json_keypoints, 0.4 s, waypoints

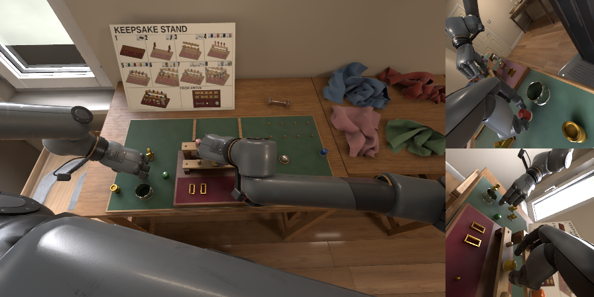R 408 115 101, 37 4 -93, 14 98 10, 17, tips 17 23 124, 26 69 125, 6 43 75, -13 40 66. L 327 330 47, 20 -5 -98, -1 100 -6, 6, tips 16 -30 123, 25 -61 125, 6 -44 69, -13 -41 61. Base. Head 14 58. Camera 117 17 636, 51 13 -85, 24 -97 0
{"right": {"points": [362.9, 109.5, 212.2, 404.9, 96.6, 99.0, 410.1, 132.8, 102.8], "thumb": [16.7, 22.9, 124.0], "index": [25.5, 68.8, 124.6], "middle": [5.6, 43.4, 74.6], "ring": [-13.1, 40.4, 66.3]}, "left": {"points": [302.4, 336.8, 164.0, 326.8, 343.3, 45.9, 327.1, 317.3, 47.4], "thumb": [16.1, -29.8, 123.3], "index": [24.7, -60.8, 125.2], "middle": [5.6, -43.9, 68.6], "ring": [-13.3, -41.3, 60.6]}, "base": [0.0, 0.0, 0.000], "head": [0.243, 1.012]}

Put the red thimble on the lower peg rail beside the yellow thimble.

{"right": {"points": [387.8, 71.6, 266.4, 429.9, 58.5, 153.3, 435.2, 94.9, 157.1], "thumb": [16.7, 23.0, 124.0], "index": [25.4, 68.9, 124.6], "middle": [5.6, 43.3, 74.7], "ring": [-13.2, 40.5, 66.5]}, "left": {"points": [328.9, 325.5, 234.9, 352.6, 328.5, 116.9, 352.5, 308.6, 118.0], "thumb": [17.2, -34.7, 122.4], "index": [24.8, -55.2, 123.3], "middle": [5.6, -43.9, 68.9], "ring": [-13.2, -40.8, 60.6]}, "base": [0.0, 0.0, 0.001]}
